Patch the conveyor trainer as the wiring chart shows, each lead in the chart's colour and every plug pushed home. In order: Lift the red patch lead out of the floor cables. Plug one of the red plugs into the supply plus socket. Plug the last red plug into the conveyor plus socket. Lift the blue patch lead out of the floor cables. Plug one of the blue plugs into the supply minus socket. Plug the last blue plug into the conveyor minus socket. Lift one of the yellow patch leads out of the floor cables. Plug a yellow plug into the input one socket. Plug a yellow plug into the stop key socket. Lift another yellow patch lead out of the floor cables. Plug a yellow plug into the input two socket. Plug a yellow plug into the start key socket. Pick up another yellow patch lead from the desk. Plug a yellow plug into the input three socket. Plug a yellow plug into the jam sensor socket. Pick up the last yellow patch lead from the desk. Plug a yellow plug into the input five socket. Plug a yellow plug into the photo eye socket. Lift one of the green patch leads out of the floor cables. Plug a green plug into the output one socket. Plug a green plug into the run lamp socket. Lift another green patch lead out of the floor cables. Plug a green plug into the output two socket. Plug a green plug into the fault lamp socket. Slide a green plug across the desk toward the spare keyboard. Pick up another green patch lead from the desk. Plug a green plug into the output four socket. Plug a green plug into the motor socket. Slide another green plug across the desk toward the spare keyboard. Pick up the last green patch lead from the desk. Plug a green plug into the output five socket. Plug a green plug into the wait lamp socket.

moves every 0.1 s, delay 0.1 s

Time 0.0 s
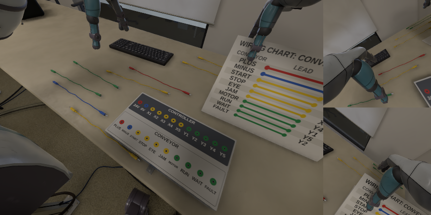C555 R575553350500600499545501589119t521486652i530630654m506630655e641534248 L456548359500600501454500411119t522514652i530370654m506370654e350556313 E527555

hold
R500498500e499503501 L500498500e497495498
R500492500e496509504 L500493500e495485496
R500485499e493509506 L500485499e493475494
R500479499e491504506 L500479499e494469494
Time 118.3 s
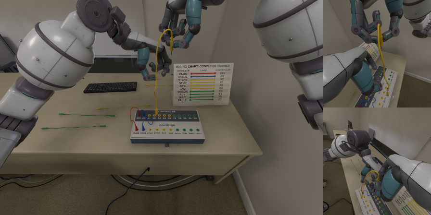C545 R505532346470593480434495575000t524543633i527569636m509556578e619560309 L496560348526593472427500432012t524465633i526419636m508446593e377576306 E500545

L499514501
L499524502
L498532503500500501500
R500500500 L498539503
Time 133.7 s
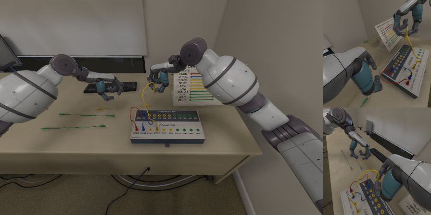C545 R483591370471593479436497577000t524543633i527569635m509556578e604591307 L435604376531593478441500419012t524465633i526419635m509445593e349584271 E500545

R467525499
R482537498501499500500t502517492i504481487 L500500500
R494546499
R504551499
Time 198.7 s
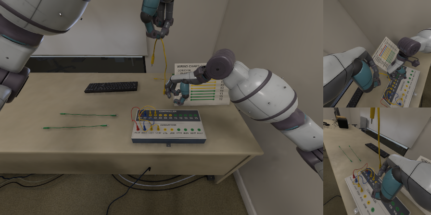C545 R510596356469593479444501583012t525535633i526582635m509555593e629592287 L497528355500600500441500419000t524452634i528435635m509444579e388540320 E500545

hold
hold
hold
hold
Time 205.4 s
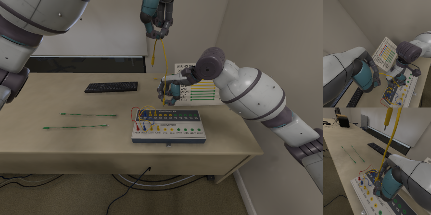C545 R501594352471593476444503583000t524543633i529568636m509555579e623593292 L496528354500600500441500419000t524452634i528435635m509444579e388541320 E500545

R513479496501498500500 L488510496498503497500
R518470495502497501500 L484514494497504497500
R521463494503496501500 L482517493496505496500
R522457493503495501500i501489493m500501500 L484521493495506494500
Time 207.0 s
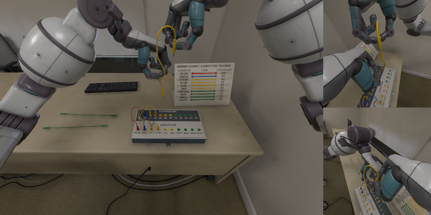C545 R507533347472594480435496576000t524543633i527568635m509556579e620560308 L497560347522593471421500439000t524452634i528435635m509444579e379575308 E500545

hold
hold
hold
Lt500497498i500502498m500500501
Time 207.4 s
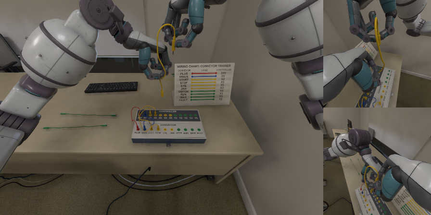C545 R507532347471594480435496576000t524543633i527568635m509556579e620560309 L497560347523593470421500439000t524452634i528435635m509444579e379575308 E500545

Lt500503499i499495499m500501506
Lt500510500i498487500m500499509
Lt500513500i498485500m500501511
Lt500510501m500501508
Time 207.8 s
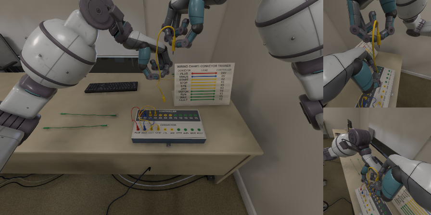C545 R507532347471594480435496576000t524543633i527568635m509556579e620560309 L497560347523593470421500439006t524460633i526424635m509445588e379575308 E500545

Lt500505500i499495500m500501505
Lt500501500
hold
L500501500
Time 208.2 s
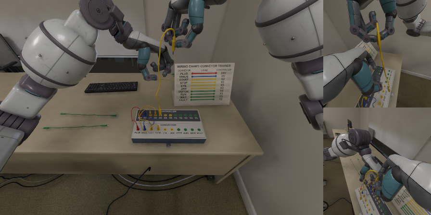C545 R507532347471594480435496576000t524543633i527568635m509556579e620560309 L497560347523593470421500439012t524464633i526419635m509446593e379575308 E500545

hold
L500505500
L500510501
L500519502
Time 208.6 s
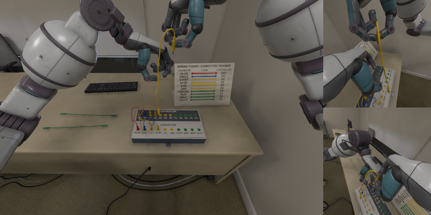C545 R507532347471594480435496576000t524543633i527568635m509556579e620560309 L497561347523593470421500439012t524464633i526419635m509446593e379576307 E500545

L500528504e494512491
L499536505
L499541506501500500500
L500542506
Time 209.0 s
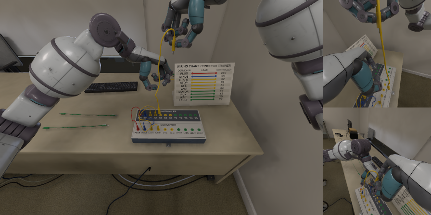C545 R507532347471594480435496576000t524543633i527568635m509556579e620560309 L497575349523593470421500439012t524464633i526419635m509446593e376583303 E500545

L500543506
L500540505
L500535504
L500526504
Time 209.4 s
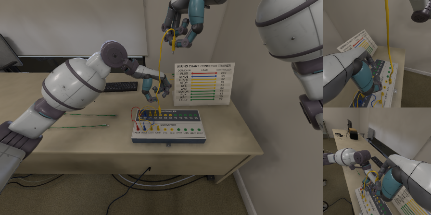C545 R507532347471594480435496576000t524543633i527568635m509556579e620560309 L497590351523593470421500439012t524464633i526419635m509446593e376589299 E500545

L500517503
L500509501
hold
L500501500
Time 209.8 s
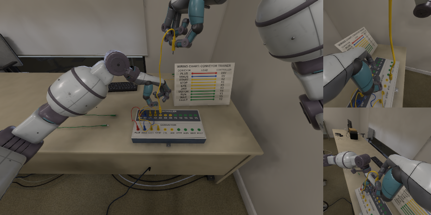C545 R507532347471594480435496576000t524543633i527568635m509556579e620560309 L497596352523593471421500439012t524464633i526419635m509446593e376593296 E500545

hold
hold
hold
hold
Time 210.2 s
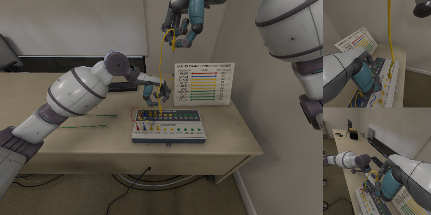C545 R507532347471594480435496576000t524543633i527568635m509556579e620560309 L497597352523593471421500439012t524464633i526419635m509446593e376593296 E500545

hold
hold
hold
hold
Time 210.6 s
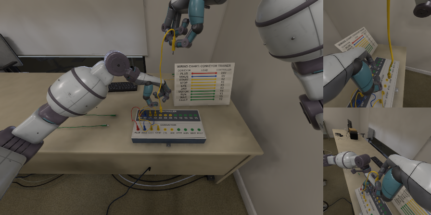C545 R507532347471594480435496576000t524543633i527568635m509556579e620560309 L497597352523593471421500439012t524464633i526419635m509446593e376593296 E500545

hold
hold
hold
hold
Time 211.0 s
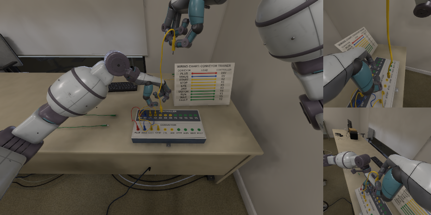C545 R507532347471594480435496576000t524543633i527568635m509556579e620560309 L497597352523593471421500439012t524464633i526419635m509446593e376593296 E500545

hold
hold
hold
hold
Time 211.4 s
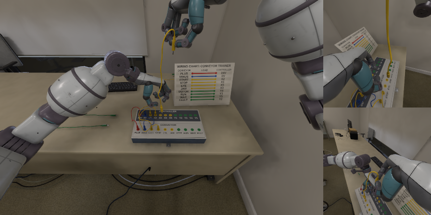C545 R507532347471594480435496576000t524543633i527568635m509556579e620560309 L497597352523593471421500439012t524464633i526419635m509446593e376593296 E500545

hold
hold
hold
hold
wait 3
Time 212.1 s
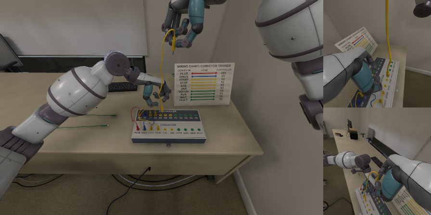C545 R507532347471594480435496576000t524543633i527568635m509556579e620560309 L497597352523593471421500439012t524464633i526419635m509446593e376593296 E500545

hold
L499499497501500498500
L498499493501500496500
L498499487501500495500
L500498484502500494500
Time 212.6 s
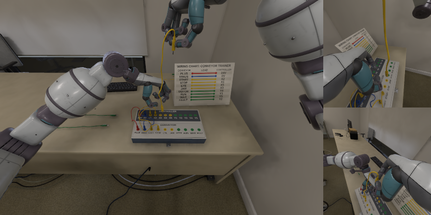C545 R507532347471594480435496576000t524543633i527568635m509556579e620560309 L497596350526592472421504439012t524464633i526419635m509446593e373595293 E500545

L504498483501500495500
L507500485500500497500
L507500490
L505500494
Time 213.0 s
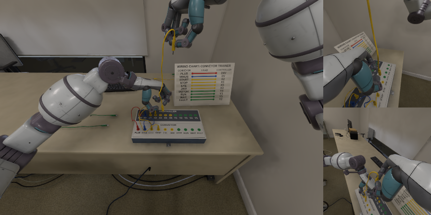C545 R507532347471594480435496576000t524543633i527568635m509556579e620560309 L499596344531591473421509439012t524464633i526419635m509446593e372597290 E500545

R500500500
L501500499
Rt503512494
hold
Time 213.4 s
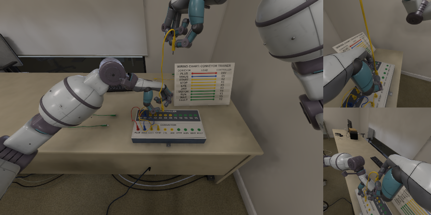C545 R507532347471594480435496576000t524543633i527568635m509556579e620560309 L500596343532591473421509439012t524464633i526419635m509446593e372597290 E500545

hold
hold
hold
hold
L501500501t500496500i500503500
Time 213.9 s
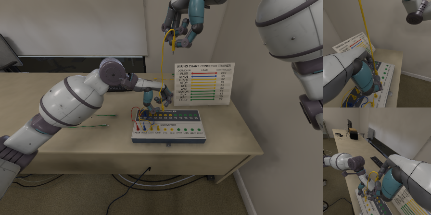C545 R507532347471594480435496576000t524543633i527568635m509556579e620560309 L500596343532591473421509439012t524464633i526419635m509446593e372597290 E500545

L503499502t500495500i500505500
hold
L501500501i500505500
Lt500499500i500505500
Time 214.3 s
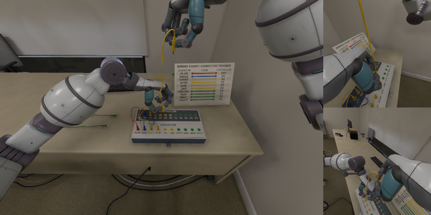C545 R507532347471594480435496576000t524543633i527568635m509556579e620560309 L500595343531591473421509439004t524460633i526424635m509446593e373597290 E500545

Lt500498500i500505500
Lt500497500i501505500
Lt500496500i501505500
Lt500501500i500501500
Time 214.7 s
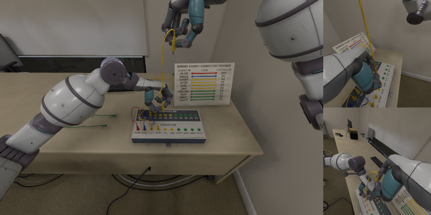C545 R507532347471594480435496576000t524543633i527568635m509556579e620560309 L500596343532591473421509439000t524458633i527429636m509446593e373597290 E500545

Lt501496498i501503498m500500498
Lt501491495i501508495m500501496
Lt502488494i502510494
Lm500500496
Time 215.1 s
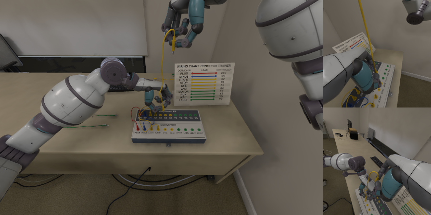C545 R507532347471594480435496576000t524543633i527568635m509556579e620560309 L500596343532591473421509439000t524456632i527430635m509446589e373597290 E500545

Lt502488495i502511494m500500496
Lm500500496
Lm500500496
R500501500t503514493i503487492 L501500500t502487494i503513493m500500496
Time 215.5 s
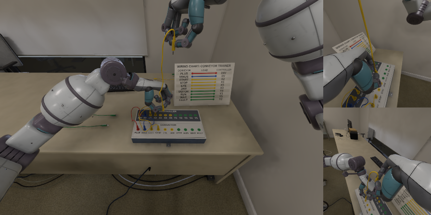C545 R507532347471594480435496576000t524543633i527568635m509556579e620560309 L500596343532591473421509439000t524456633i527430635m509446585e373597290 E500545

R503504500t503518491i503485490 L504503501500498501500t502484492i503516491m500500496
R507509500t504518491i504484490 L509507503501496501500t503483491i503517490m500500497
R514518500500501501500t504519490i504483489 L517513506501493503500i501517490m500499498
R520527500499502500500 L524519508500491504500m500499498e516505511
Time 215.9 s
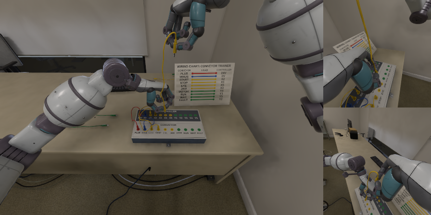C545 R510536347471594480435496576000t525543633i527568635m509556579e623563306 L504599345531592475424508435000t524456633i528431635m509446580e376599292 E500545

R527537501499502500500 L527528509500490505500
R530542501499502500500 L524537508501490505500
R532544501499502500500 L516544506501493503500
R531543500499502500500 L509547503501496502500
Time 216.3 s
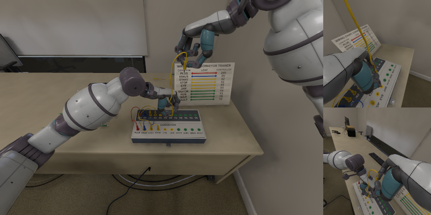C545 R521552347470593480438497578000t525543633i527568635m509556579e633572293 L513612348529593479433504426000t524456633i528431635m509445579e382604294 E500545

R531544500499502500500 L503547501501498501500
R531544500499502499500 L501544499
R531544500499502499500 L499535500
R531544500499502500500e524507459 L500525500
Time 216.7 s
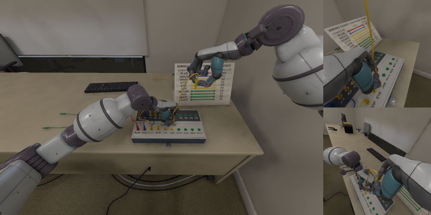C545 R533568347470593480440498580000t525543633i527568635m509556579e642578280 L514629349528594479434503425000t524456633i528431635m509445579e383610289 E500545

R532544500499502500500 L500515500
R532544500499502500500 L500508500
R531544500499502500500
R530543501
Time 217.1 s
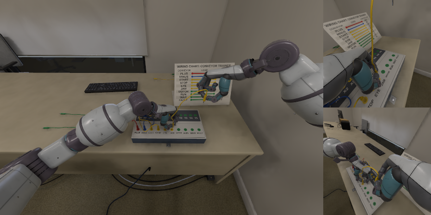C545 R546587347469593479442499581000t526543633i527568635m509556579e651581264 L514634349528594480434504425000t524456633i528431635m509445579e383613286 E500545

R527539501500502499500 L500500500
R523533501
R517523500
R510514500499501500500
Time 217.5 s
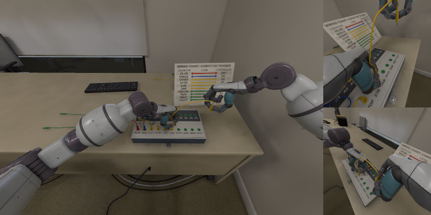C545 R556602348469593480444499583000t526543633i527568635m509556579e656581251 L514634349528594480434504425000t524456633i528431635m509445579e383613286 E500545

R505506500
R501502500
hold
hold
